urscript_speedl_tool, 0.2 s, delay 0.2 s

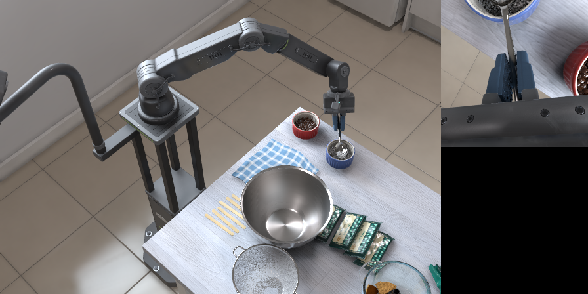R 295 1507 1254, 2 85 -52, -100 5 4, 10. Camera 1555, -5 79 62, 100 6 0

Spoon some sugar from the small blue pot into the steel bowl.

speedl(in_tool([0.010, 0.005, -0.028, 0.05, 0.35, 0.06]), a=5)
rq_move(240)
